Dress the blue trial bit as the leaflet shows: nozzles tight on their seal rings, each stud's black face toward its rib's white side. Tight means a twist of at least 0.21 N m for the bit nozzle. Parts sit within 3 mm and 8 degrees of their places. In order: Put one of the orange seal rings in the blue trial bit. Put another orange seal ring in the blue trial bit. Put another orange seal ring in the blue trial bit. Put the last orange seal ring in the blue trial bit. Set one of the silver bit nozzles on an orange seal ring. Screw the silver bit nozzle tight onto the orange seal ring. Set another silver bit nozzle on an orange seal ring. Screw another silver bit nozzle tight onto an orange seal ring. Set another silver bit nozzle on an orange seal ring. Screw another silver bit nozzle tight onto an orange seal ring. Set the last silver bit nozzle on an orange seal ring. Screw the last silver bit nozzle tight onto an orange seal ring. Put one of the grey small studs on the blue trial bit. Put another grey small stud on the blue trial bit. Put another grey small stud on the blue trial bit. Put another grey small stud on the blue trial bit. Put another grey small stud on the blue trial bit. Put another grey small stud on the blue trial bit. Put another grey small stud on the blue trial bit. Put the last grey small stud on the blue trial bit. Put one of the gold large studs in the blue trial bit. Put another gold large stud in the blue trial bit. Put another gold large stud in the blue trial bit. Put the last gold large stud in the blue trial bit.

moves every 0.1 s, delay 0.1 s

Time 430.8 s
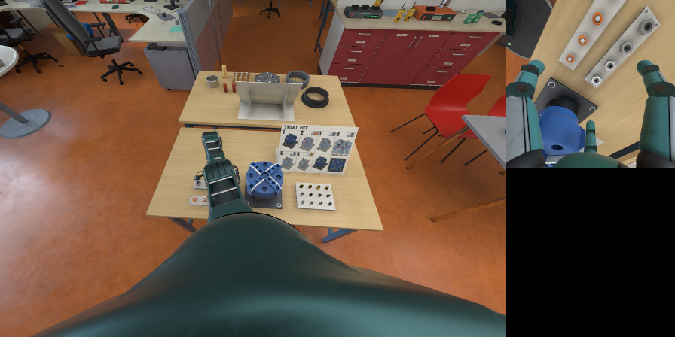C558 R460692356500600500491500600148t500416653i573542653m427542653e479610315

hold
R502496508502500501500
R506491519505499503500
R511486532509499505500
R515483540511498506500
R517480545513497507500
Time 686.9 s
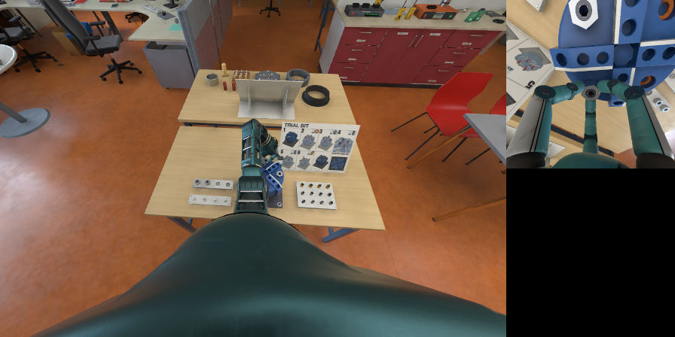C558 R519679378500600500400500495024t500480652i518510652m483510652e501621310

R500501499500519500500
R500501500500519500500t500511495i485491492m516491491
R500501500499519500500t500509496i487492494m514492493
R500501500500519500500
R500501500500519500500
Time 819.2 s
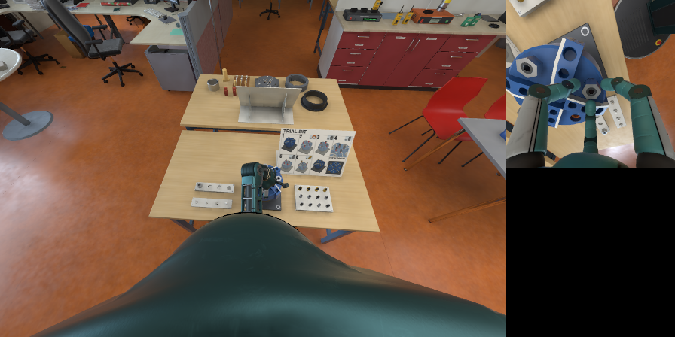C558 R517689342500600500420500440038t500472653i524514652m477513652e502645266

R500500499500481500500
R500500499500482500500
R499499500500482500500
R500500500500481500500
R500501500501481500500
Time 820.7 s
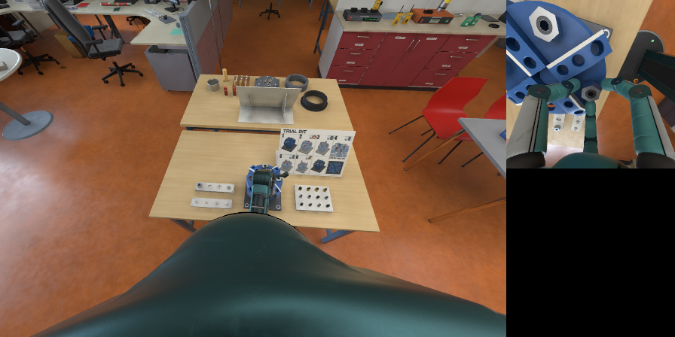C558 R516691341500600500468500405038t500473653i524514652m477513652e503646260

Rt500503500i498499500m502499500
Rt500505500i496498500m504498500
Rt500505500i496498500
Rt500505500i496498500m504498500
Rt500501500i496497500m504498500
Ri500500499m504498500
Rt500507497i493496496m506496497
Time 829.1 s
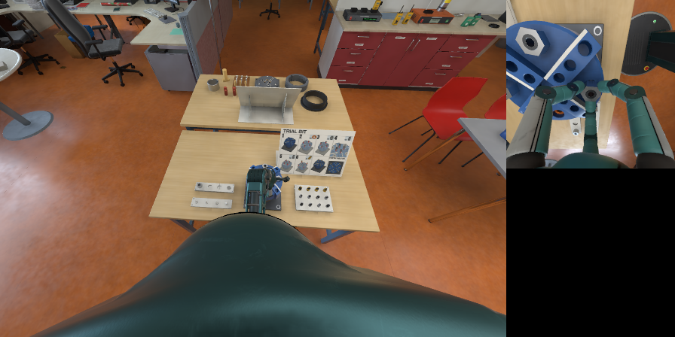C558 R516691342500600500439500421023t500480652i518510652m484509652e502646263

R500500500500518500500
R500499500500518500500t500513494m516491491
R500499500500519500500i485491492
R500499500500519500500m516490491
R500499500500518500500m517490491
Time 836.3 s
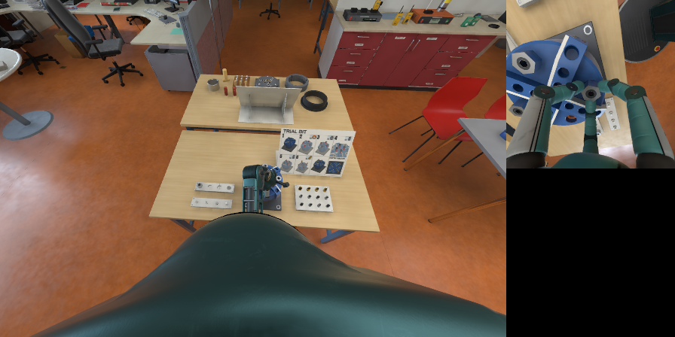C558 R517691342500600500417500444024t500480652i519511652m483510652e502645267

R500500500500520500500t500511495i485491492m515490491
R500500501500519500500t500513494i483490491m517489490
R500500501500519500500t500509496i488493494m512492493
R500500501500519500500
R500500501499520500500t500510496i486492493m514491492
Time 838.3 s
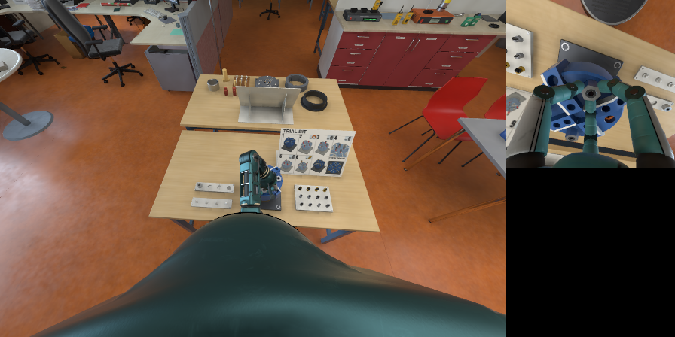C558 R517691342500600500403500526025t500478652i519511652m483510652e501641281

R499494500500493500500t500499500i501501500m499501500
R500495500500488500500t500499499i501501499m498501499
R500498500500484500500t500499499i502501499m497501499
R500500500500481500500t500497500i503502500m497502500
R500501499500481500500t500498500
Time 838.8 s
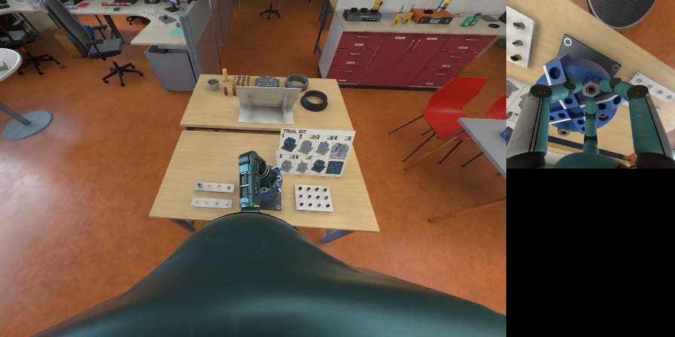C558 R517689342500600500400500504032t500475652i522513652m480511651e501642278

R500500499500481500500m497502500
R500500500500481500500t500499500m497502500
R501500500500481500500
R500500500500481500500t500499501m498501501
R500500499500481500500
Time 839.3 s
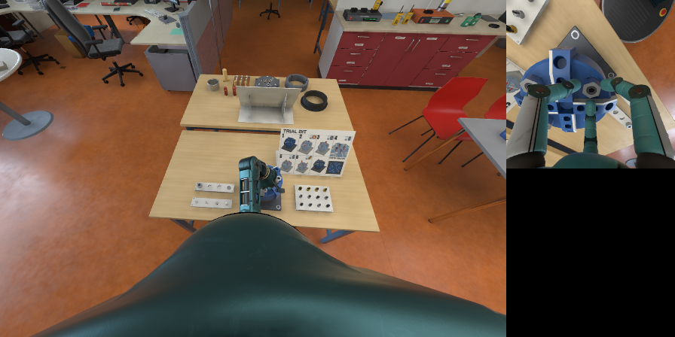C558 R517689342500600500404500471037t500473652i523513652m477513652e501643272

R500500500501481500500i501501500
R500500500501481500500
R500500500500481500500
R500500499500481500500
R500500499500481500500
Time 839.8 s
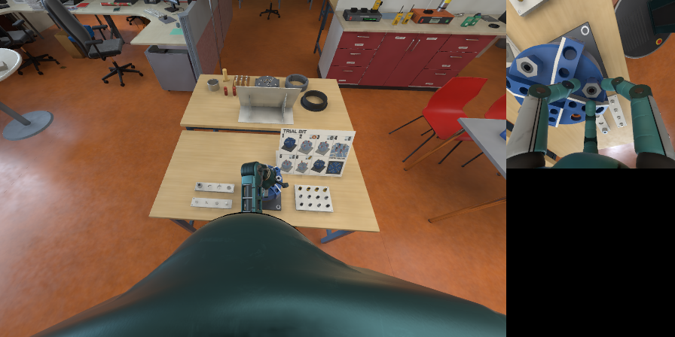C558 R517689342500600500420500440039t500473653i524514652m476514653e502645267

R500500499501481500500
R500500500500481500500
R500501499500481500500
R500500500500481500500
R500501499500481500500
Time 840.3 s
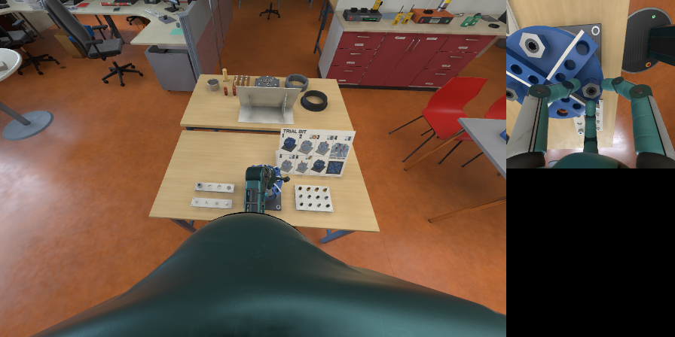C558 R516689342500600500444500417039t500473653i524514652m476514653e502646263

R500501499500482501500
R500502500501485501500
R500503501501489500500
R500504501500493500500
R500503500500496500500
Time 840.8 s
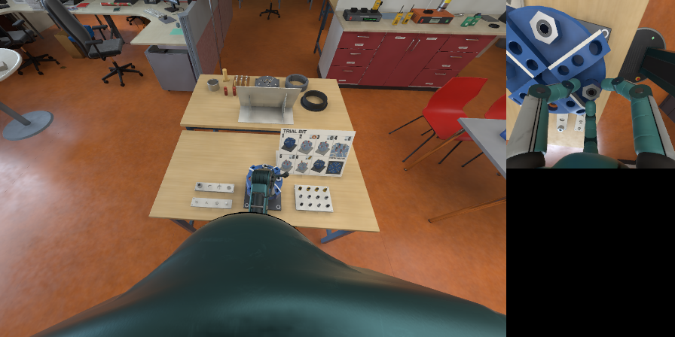C558 R516691342500600500466500406039t500473653i524514652m476514653e503646261

R500502500500498500500
hold
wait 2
Rt500505500i496498500m505497500
hold
Rt500505500m505497500
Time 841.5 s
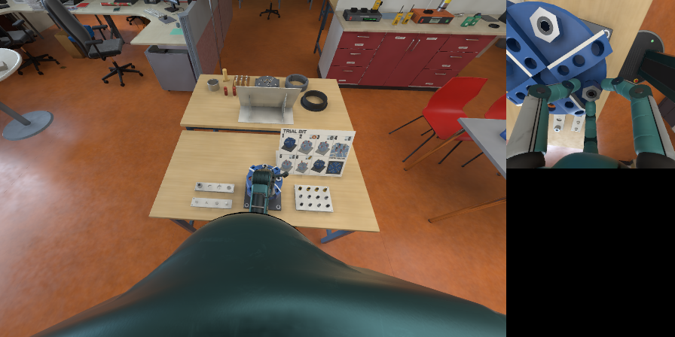C558 R516691342500600500467500405034t500475653i522513652m478513653e503646261

Rt500505500i496498500m505497500
Rt500505500i501500500m502499500
Rt500503499i497498499m504498498
Rt500508496i489494495m512493494
Rt500511494i485492493m515491492
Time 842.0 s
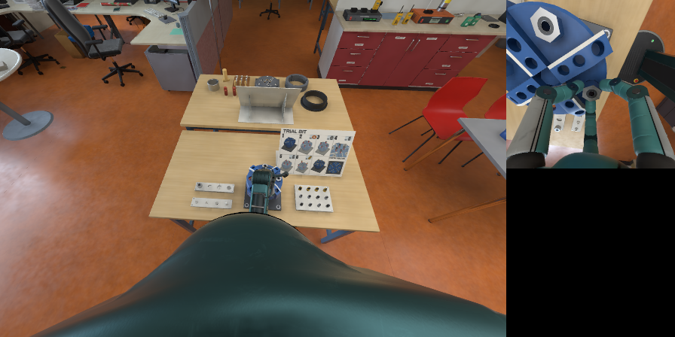C558 R516691342500600500467500405028t500479653i521512652m481511653e503646260

R500500500500502500500t500510495
R500499500500505500500
R500499500500510500500
R500499500500515500500t500510495
R500499500500518500500t500511495i486492493m515492492
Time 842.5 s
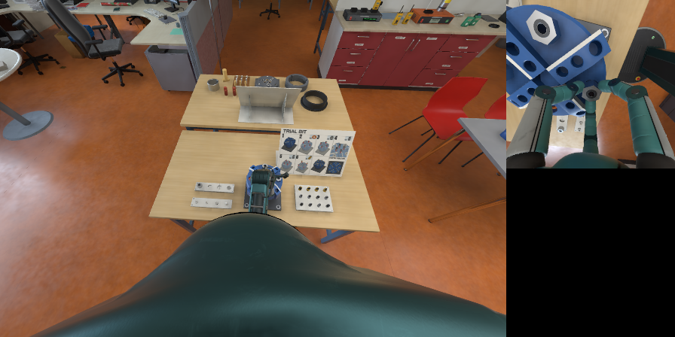C558 R516691342500600500458500409025t500480652i519511652m482510652e503646261

R501499500500518500500
R501499499500519500500
R500499500500519500500
R500499500500519500500t500512495i485492493m516491492
R500499500500518500500m516491491
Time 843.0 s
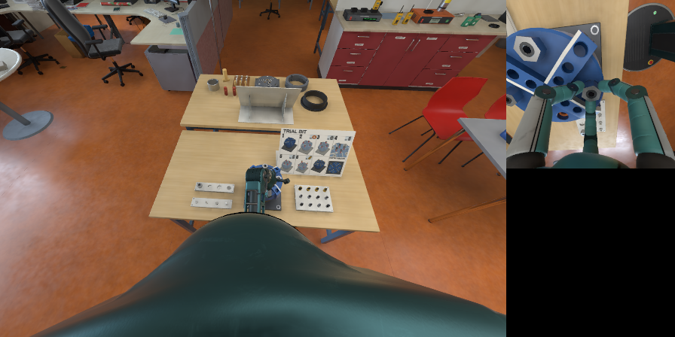C558 R517691342500600500431500428025t500480652i519511652m482510652e502645264

R500499500500518500500
R500499500500518500500
R500499500500519500500
R500499500500519500500
R500499499500519500500
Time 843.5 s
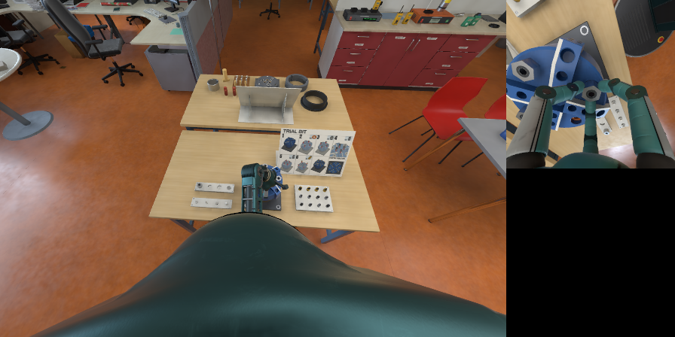C558 R517691342500600501411500454025t500481652i519511652m482510652e501644268

R500500499499518500500
R499500499499518500500
R499499499499519500500
R499499499500519500500
R499499499500518500500t500514493i483491491m518490490
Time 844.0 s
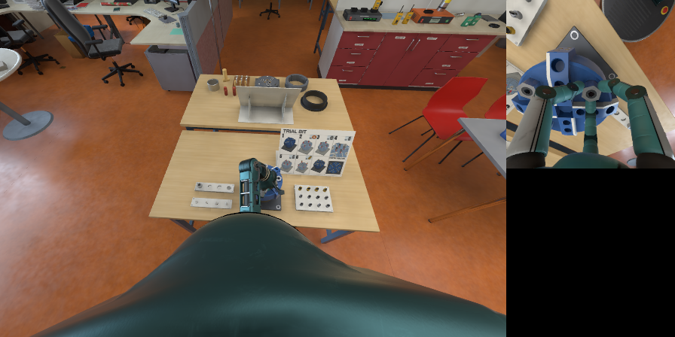C558 R517691342500600500401500486025t500480652i519511652m482510652e501643274

R499499499500518500500i483490491m518490490
R499499500500518500500
R499499500499517500500m518490490
R499499500499514500500
R498499500500511500500
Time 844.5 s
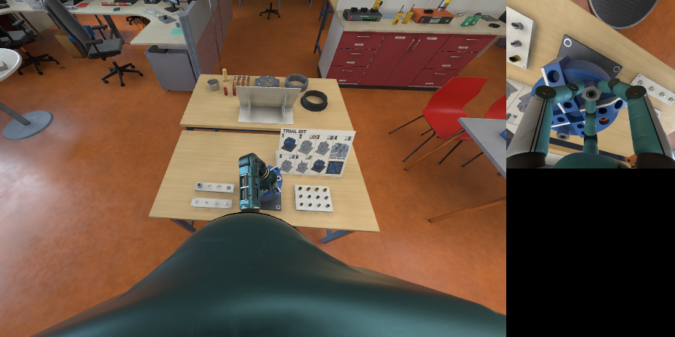C558 R517691342500600500401500517024t500481652i519511652m483510652e500641279

R498499500500507500500
R498499500500504501500
hold
hold
R498498500t500511495i487493494m514492493
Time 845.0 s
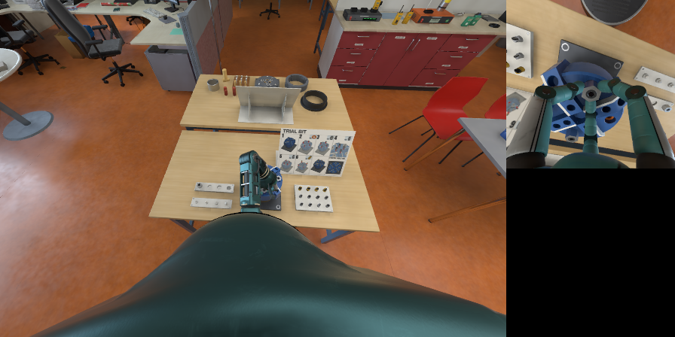C558 R517691342500600500403500526024t500480652i519511652m483510652e500641280

R498497500500499500500t500504498i495497498m505497498
R498494500500495500500t500499500i501500500m499500500
R499493500500491500500t500499500i501501500m499501500
R500494500500486500500t500499500i502501500m498501500
R500498500500482500500t500499500i502501500m498501500
R500500500500481500500t500495500i504502500m496503500
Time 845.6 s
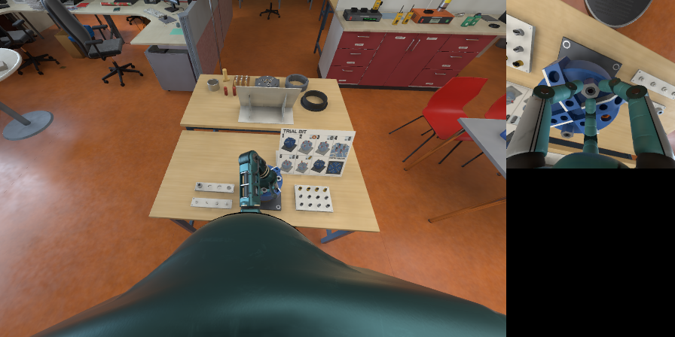C558 R517689342500600500401500512029t500478653i521512652m481511652e501642278

R500501500500481500500i502501500
R500500500500481500500i502501500m497502500
R500500499500480500500m498501500
R500500499501480500500
R500500499501481500500
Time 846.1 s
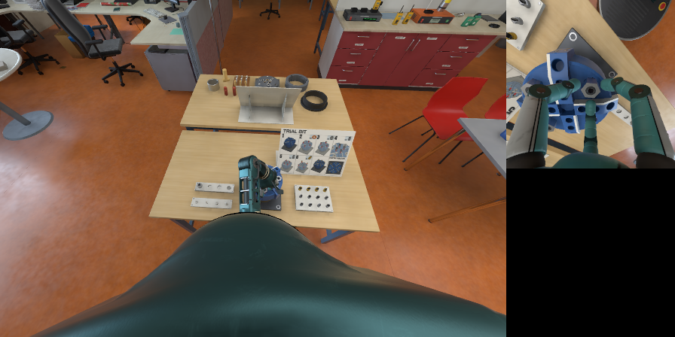C558 R517689342500600499402500481038t500473653i524514652m477513652e501643273

R500499500500481500500
R500499500500481500500
R500500500500481500500
R500500500500481500500
R500501499500481500500
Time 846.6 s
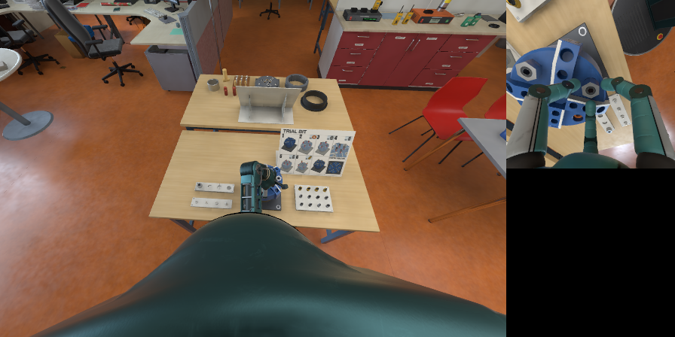C558 R516689342500600500414500449038t500473653i524514652m476514652e501645268

R500500500501481500500
R500500500501481501500
R501500500500481501500
R501500500500480500500
R500500500500481500500
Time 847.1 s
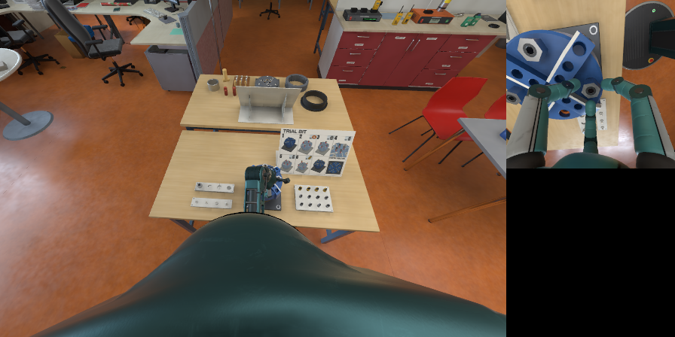C558 R517689342500600500436500423038t500473653i524514652m476514652e502645264

R500501500500482500500
R499503500500483500500
R500504500501487500500
R500504500501492500500
R500503500500495500500
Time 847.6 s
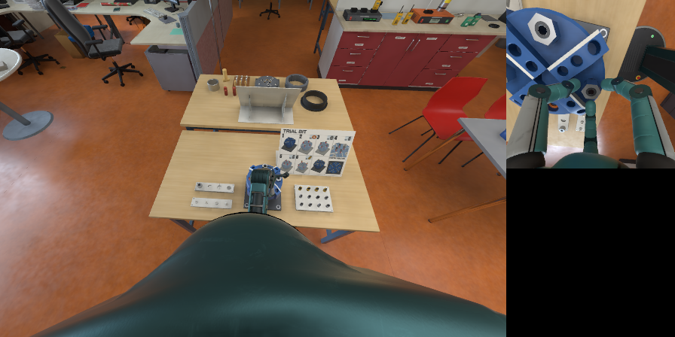C558 R516690342500600500464500407038t500473653i524514652m476514652e503646261

hold
R500501500500499501500
hold
R500500499500500500500
hold
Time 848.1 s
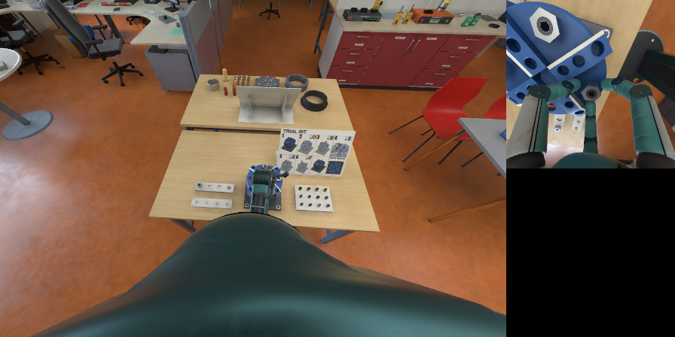C558 R517691342500600500467500406038t500473653i524514652m476514652e503646260

hold
Rt500503500i498499500m502499500
Rt500505500i497498500m504498500
Rt500505500
Rt500505500i497498500m504498500
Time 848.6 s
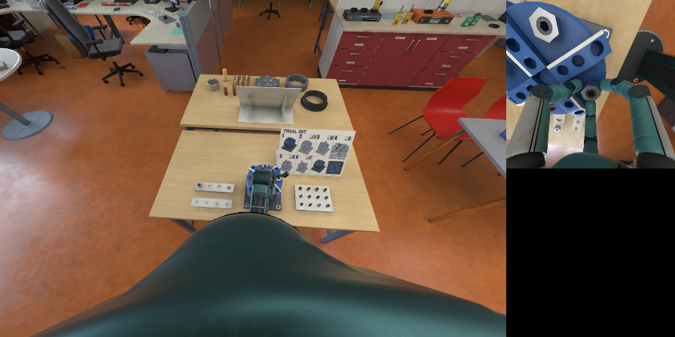C558 R516691341500600500467500406031t500477653i521512652m479512652e503646260

Rt500505500i497498500m504498500
Rt500501500i497498500m504498500
R500500500t500499499i496498500m504498500
Rt500505498i497498498m504498498
Rt500512496i490494495m510494495
Rt500517493i484490491m517490490
Rt500517492i482490490m518489489
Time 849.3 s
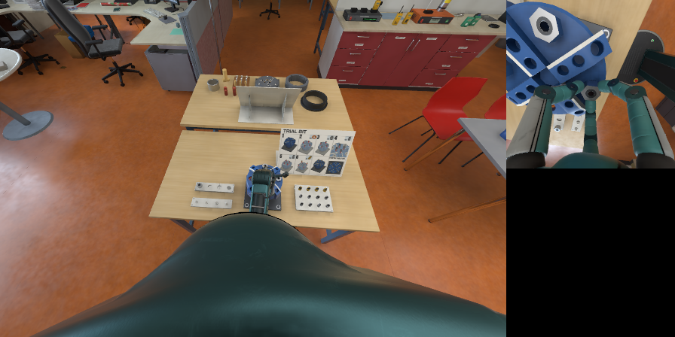C558 R516691342500600500467500406024t500481652i518511652m483510652e503646260

R500500500500503500500
R500500500500507500500t500515493
R500500500500513500500m517490490
R501500500500517500500
R500500500500518500500
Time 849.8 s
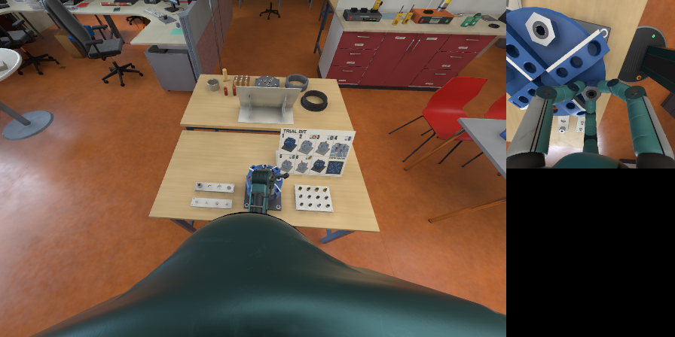C558 R517691342500600500455500411023t500481652i518510651m483510652e503646261

R500500500500518500500
R500500500500519500500
R500500500500519500500
R500500499500519500500
R500499499499518500500
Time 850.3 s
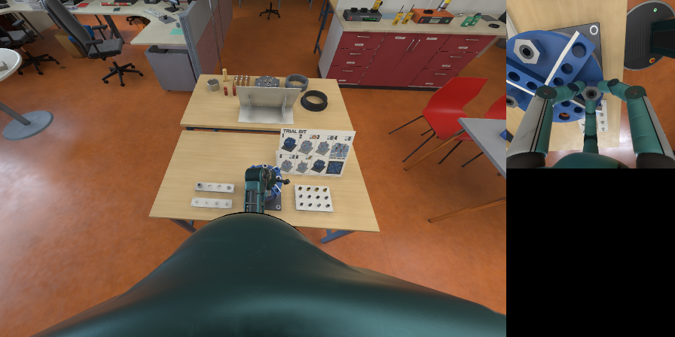C558 R517691342500600501429500430023t500481652i518510651m483510652e502645264

R500499500499518500500
R500499500499519500500
R500499499500519500500
R500500500500518500500
R500500500500518500500
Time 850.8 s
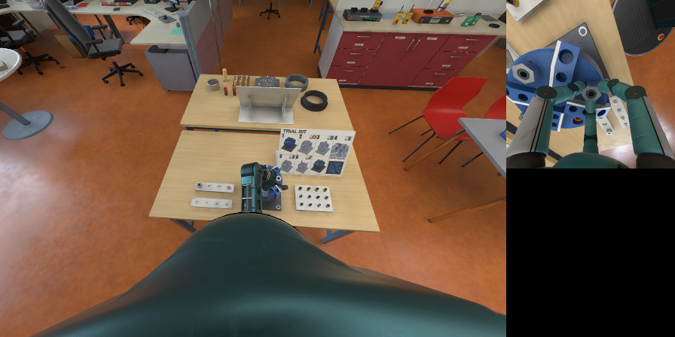C558 R517691342500600500410500457023t500481652i518510651m483510652e501644269

R499500499500518500500
R499500500500519500500
R499500500499519500500
R499500500499518500500
R499500499500518500500
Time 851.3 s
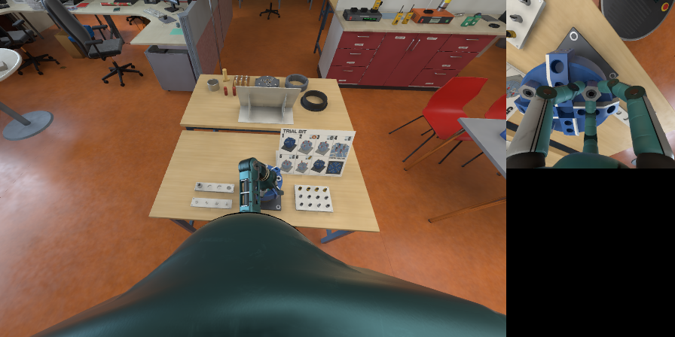C558 R517691342500600500401500486023t500481652i518510651m483510652e501643273

R499500500500518500500
R499500500500518501500
R499499500500516501500
R499499499500513500500
R499500499499509500500
